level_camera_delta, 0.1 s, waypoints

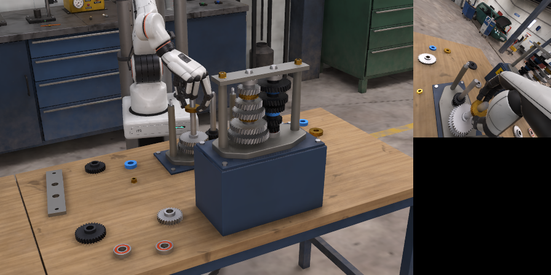R -63 677 1704, 0 100 0, 91 0 -42, 42, tips 22 34 176, 34 97 178, 9 97 177, -15 61 79, -31 60 72. Base. Camera 1676, -1 43 91, 100 2 0

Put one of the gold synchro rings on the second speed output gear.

R500510500500500501486t503535490i498481495m500485495r500500500l501499501 B500500500
